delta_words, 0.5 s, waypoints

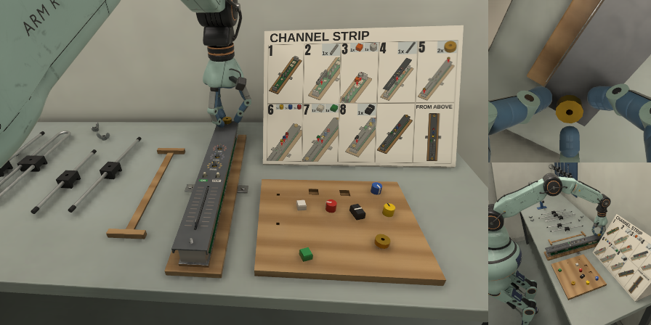R -60 347 719, 0 100 0, -100 0 2, 35, tips 0 -25 147, 22 13 146, -22 13 146. Base. Camera 404, -3 56 83, 100 5 0

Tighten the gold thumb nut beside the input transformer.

R right 0 ccw 6 close 9t500505500i496498500m504498500
